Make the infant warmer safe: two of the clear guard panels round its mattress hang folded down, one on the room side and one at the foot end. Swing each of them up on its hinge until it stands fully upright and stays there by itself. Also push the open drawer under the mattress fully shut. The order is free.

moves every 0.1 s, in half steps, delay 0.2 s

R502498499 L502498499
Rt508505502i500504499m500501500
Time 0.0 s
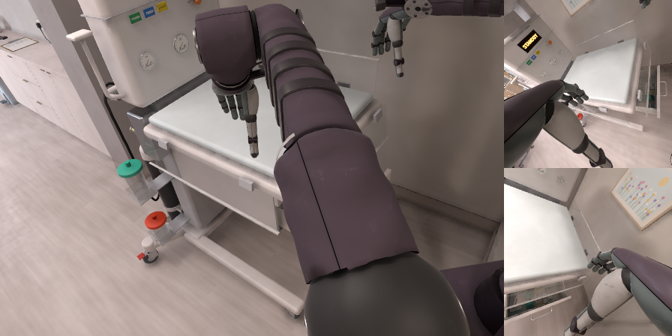C540 R570590445500600500492500600114t515476637i521609641m504609641r487610636l472611618e634545348 L485590389500600500508500400114t515524637i521391641m504391641r487390636l472389618e509554276

Rt538528503i502518494m500509500r500505499l500501500
Rt565565490i503529487m500533495r498518496l497506496
Rt560596465i505539476m500541490r497533489l494513491
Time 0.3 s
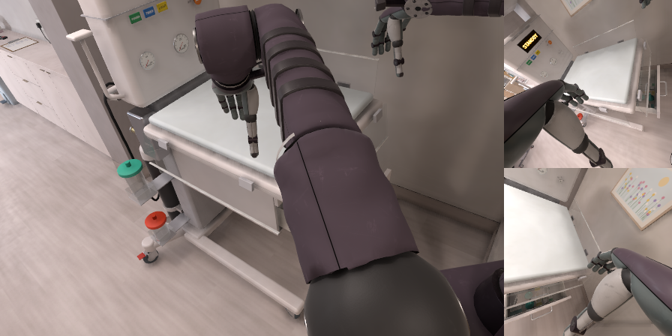C540 R570590445500600500492500600114t517476638i521610640m504610641r487610636l472611618e634545348 L485590389500600500508500400114t515524637i521391641m504391641r487390636l472389618e509554276

Rt515605447i503525483m500544478r496537483l489521483
Rt482576457i502513490r497526484l490521481
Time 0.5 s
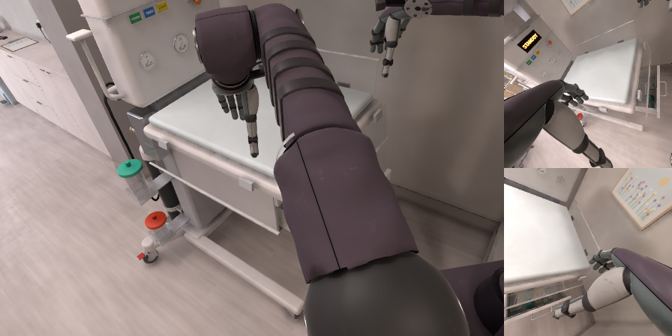C540 R570590445500600500492500600106t557505640i523628634m504624640r487618635l471611618e634545348 L485590389500600500508500400114t515524637i521391641m504391641r487390636l472389618e509554277

Rt475539477i501508492m500514488r498513489
Rt486514491i501505494m500505496r499508492
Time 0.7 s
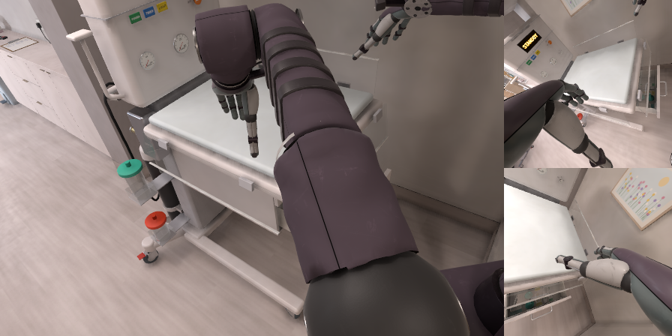C540 R570590445500600500492500600061t590577607i526652618m504655629r484645625l466622611e634545348 L485590389500600500508500400114t515524637i521391641m504391641r487390636l472389618e509554277

Rt492505498i501504495m500503498r499505495
Rt495502500 Lt508495502i500496499m500499500
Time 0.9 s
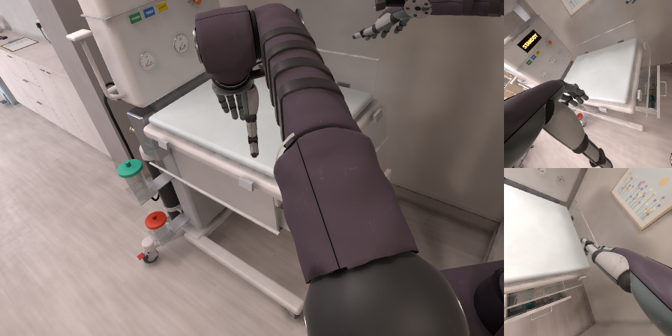C540 R570590445500600500492500600034t570613585i526656615m504668619r483656616l460633601e634545348 L485590389500600500508500400114t515524637i521391641m504391641r487390636l472389618e509554277

Ri500501499l499503497 Lt538472503i502482494m500491500r500495499l500499500
Rt499501500 Lt566435490i503471487m500467495r498482496l497494496
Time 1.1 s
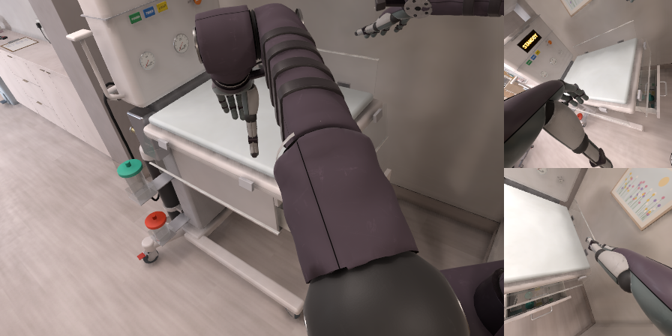C540 R570590445500600500492500600032t564617583i527659611m504671617r482660612l460634600e634545348 L485590389500600500508500400114t515524637i521391641m504391641r487390636l472389618e509554277

Rl499502497 Lt560404465i505461476m500459490r497467489l494487491
Rl499502497 Lt515394447i503475483m500455478r496463483l489479483
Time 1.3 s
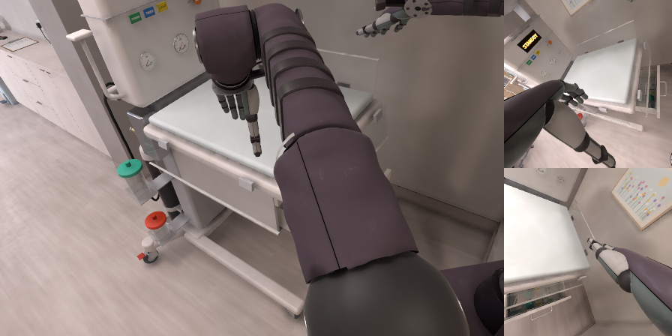C540 R570590445500600500492500600032t561618583i527660610m504671617r482661611l460634599e634545348 L485590389500600500508500400114t529516640i522384639m504388641r487389636l472389618e509554277

Rl500500499 Lt481423457i502487490m500474483r497474484l490479481
Li501493492m500486488r498487489
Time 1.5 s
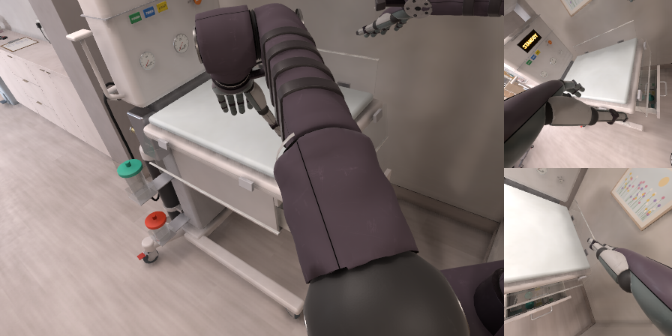C540 R570590445500600500492500600032t561618583i527660610m504671617r482661611l459636597e634545348 L485590389500600500508500400075t591441617i525352621m504351633r485362628l468382614e509554277

Lt485489495i501495494m500495495r499492492
Lt492495498i501496495r499495495
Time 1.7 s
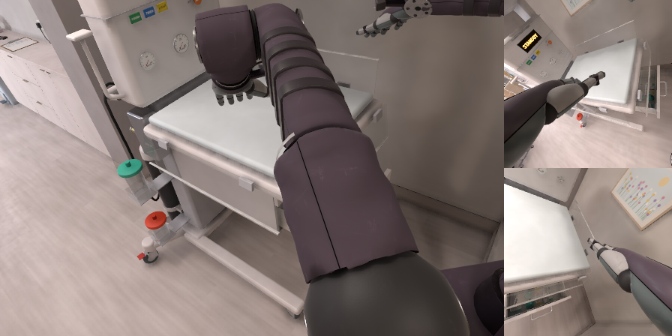C540 R570590445500600500492500600032t561618583i527660610m504671617r482661611l459636596e634545348 L485590389500600500508500400035t574389586i526345616m504333620r483345617l461369602e509554277

R513510498 L489506502500502500500t495498499l499497496
R530528501498498501500 L473518511500504500500t497498499
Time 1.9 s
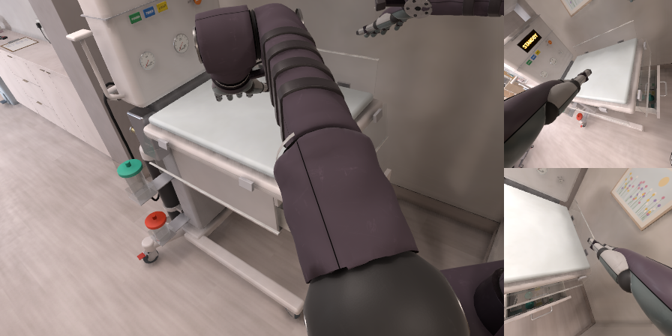C540 R570590445500600500492500600032t561618583i527660610m504671617r482661611l459636596e634545348 L485590389500600500508500400032t565384584i526345615m504330617r482340612l460367600e509554277

R554556502497494499500 L449534521500506500500
R575580504496492501500 L427550531500510500500i500497496
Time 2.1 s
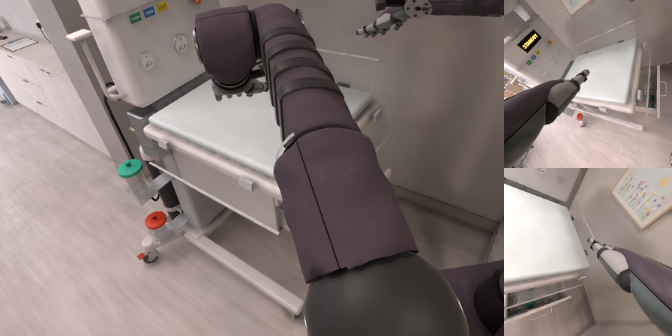C540 R571591445500600500492500600032t561618583i527660610m504671617r482661611l459636596e635545348 L484591389500600500507500400031t561382583i527343613m504329616r482339611l460366600e508554277

R588598505494490499500 L409564538503512501500
R594608506494490499500 L402572540503514501500
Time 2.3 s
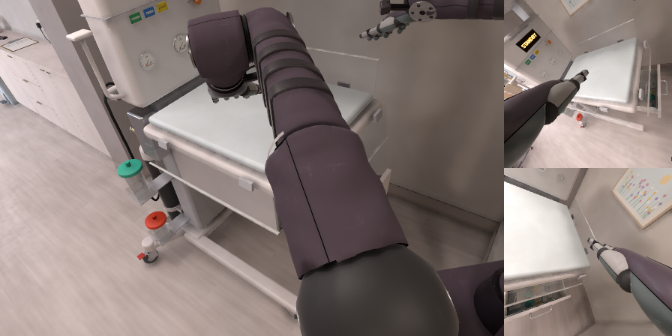C540 R575595446500600499491501600032t561618583i527660610m504671617r482661611l459636596e638545346 L480594391500600500505500400031t561382583i527343613m504329616r482339611l460366600e506553280

R594614506494488499500 L400578542504514502500
R593618505496488501500 L401580539504514502500
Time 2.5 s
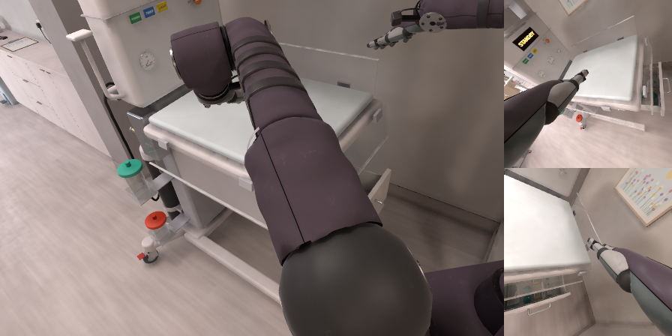C540 R582603446500600498488502599032t561619583i527660610m504671617r482661611l459636596e641545345 L473599394501600500502500400031t561381583i527343613m504329616r482339611l460366600e503552285

R590620504497486499500 L403584539504514502500
R586624502497486499500 L405588538506514501500
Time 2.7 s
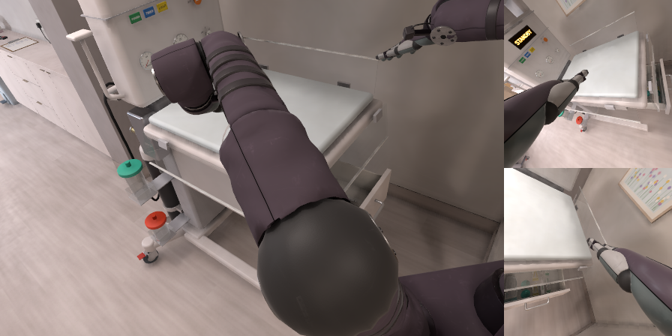C540 R588610447501600496485504599032t561619583i527660610m504671617r482661611l459636596e642545344 L467603397501600501499501400031t561381583i527343613m504329616r482339611l460366600e501551287

R579624502497486499500 L407592537506514501500
R576628501498486501500 L410594535507514500500
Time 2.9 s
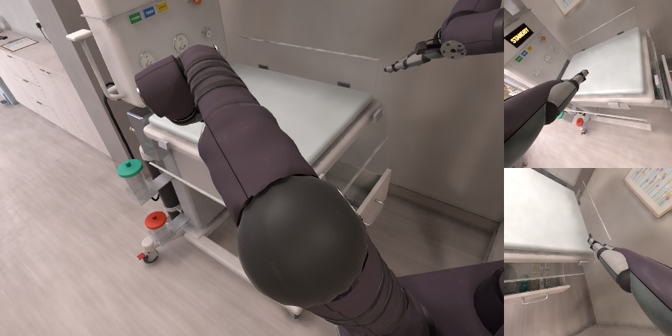C540 R596622447501600495481505598032t561619583i527660610m504671617r482661611l459636596e645546344 L457612401501600502494502400031t561381583i527343613m504329616r482339611l459366600e495550297

R572630502498484501500 L414598534507514500500
R567634503498482501500 L419600531507514500500
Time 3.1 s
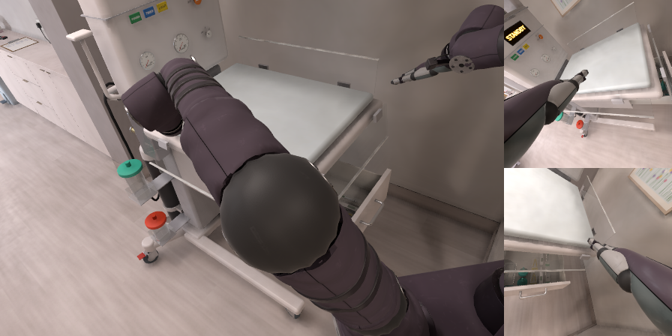C540 R601629447502600495478506597032t561619583i527660610m504671617r482661611l459636596e645546344 L451617404501600503490503400031t561381583i527343613m504329616r482339611l459366600e494549300

R563636503500482500500 L424604530510514500500
R557636502500482500500 L427606528511516502500
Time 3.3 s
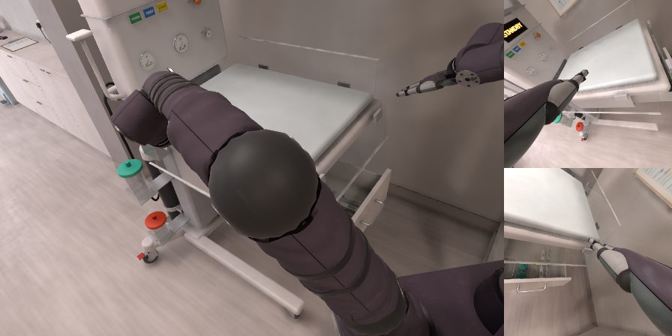C540 R607640448502600494474506596032t561619583i527660610m504671617r482661611l459636596e646547346 L444625407502600504487504401031t561381583i527343613m504329616r482339611l459366600e491549310

R553638500500482500500 L433612526513516501500
R549640501500482500500 L439618525514516500500
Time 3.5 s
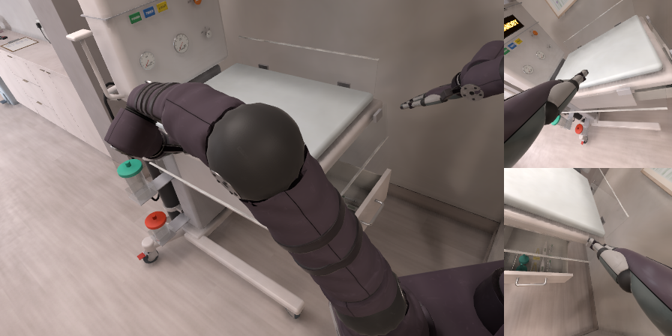C540 R613653448502600494468507594032t561619583i527660610m504671617r482661611l459636596e645548353 L437636410503600506482507402031t561381583i527343613m504329616r482339611l459366600e490550329

R543642500500480500500 L450624519515518497500
R537642501500480500500 L460628515515518497500
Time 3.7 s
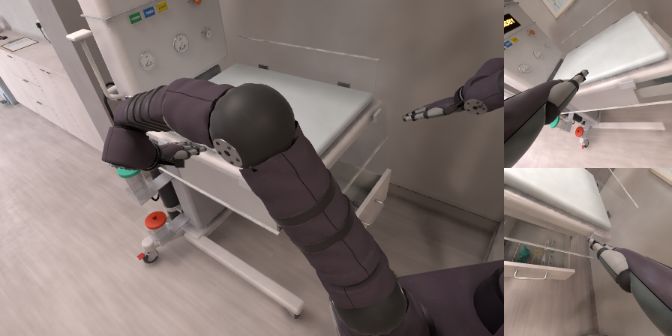C540 R616662449503600494464507593032t561619583i527660610m504671617r482661611l459636596e645549356 L433642412502600508478509403031t561381583i527343613m504329616r482339611l459366600e489551336

R532644500501480502500 L469632511517516496500
R528644498501478502500 L477634509518516495500
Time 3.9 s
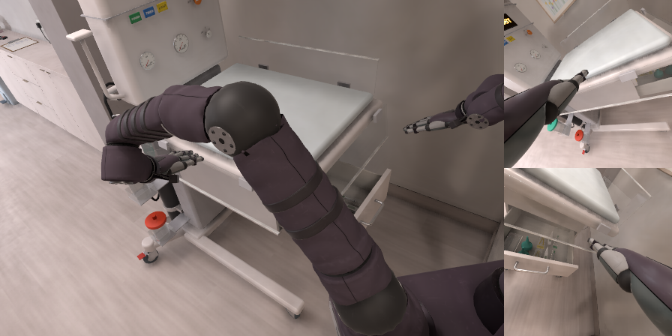C540 R619673449503600494459507591032t561619583i527660610m504671617r482661611l459636596e643552363 L429652414504599512474512404031t561381583i527343613m504329616r482339611l459366600e485557346

R522646493504476502500 L483636507522514493500
R515646490508472504500 L487636509525514490500
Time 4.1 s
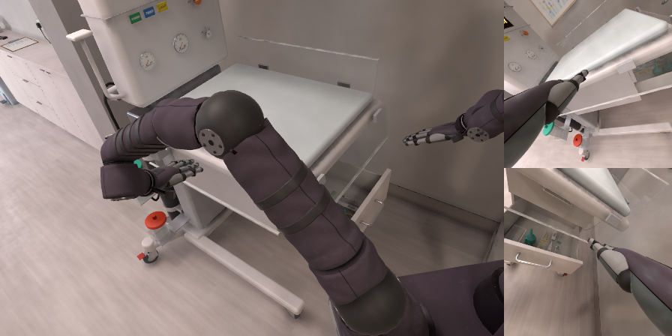C540 R622687449503600494453507588032t561619583i527660610m504671617r482661611l459636596e640559376 L425665416506599516468517407031t561381583i527343613m504329616r482339611l459366600e476567355

R505648487509472506500 L490634510529514490500
R500648486510474508500 L492634513533514487500
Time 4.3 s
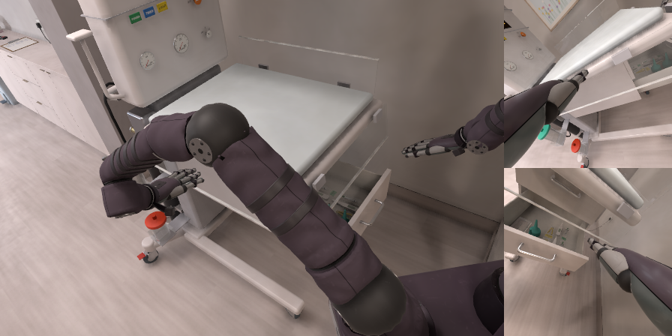C540 R624696449503600494448507585032t561619583i527660610m504671617r482661611l459636596e639562380 L424673417508598520465521409031t561381583i527343613m504329616r482339611l459366600e473570357

R488646486511478509500e476620596 L495634513534512486500e421644520
R479644487511484509500 L496634515533512485500
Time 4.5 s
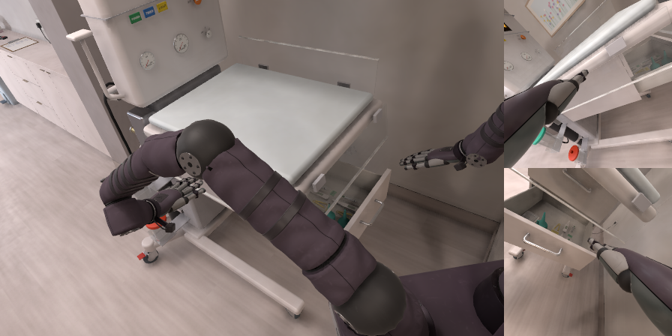C540 R624711448502600497440504580032t561619583i527660610m504671617r482661611l459636596e637574393 L423687419513595528462531413031t561381583i527343613m504329616r482339611l459366600e463584361

R474630494511490509500 L497622514531510486500
R471610500510496508500 L499604513527508489500
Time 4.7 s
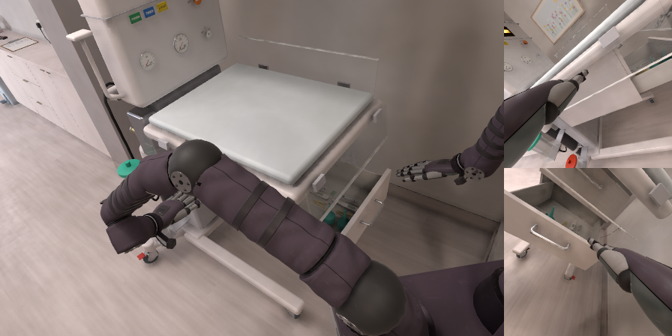C540 R624720447501600499436501577032t561619583i527660610m504671617r482661611l459636596e636578397 L423694420517593534460538416031t561381583i527343613m504329616r482339611l459366600e460590362

R478578503 L501572509520506491500
R485544503505500504500
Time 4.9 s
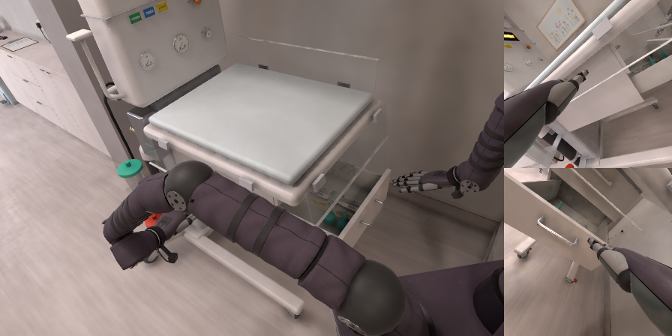C540 R621731447498600502433497574032t561619583i527660610m504671617r482661611l459636596e634588403 L423705422522589541459546421031t561381583i527343613m504329616r482339611l459366600e455603363

hold
L503502501
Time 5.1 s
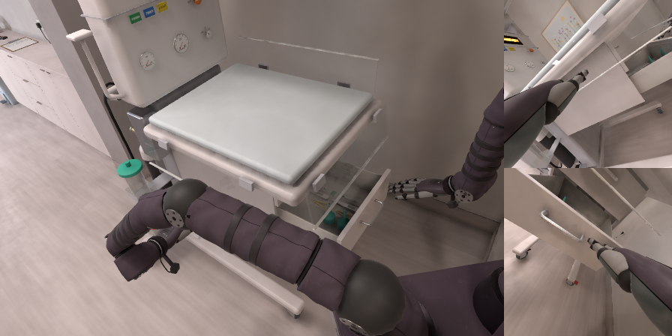C540 R619738448496600504433494574032t561619583i527660610m504671617r482661611l459636596e632595407 L423712423525585546459552425031t561381583i527343613m504329616r482339611l459366600e451612362

hold
hold
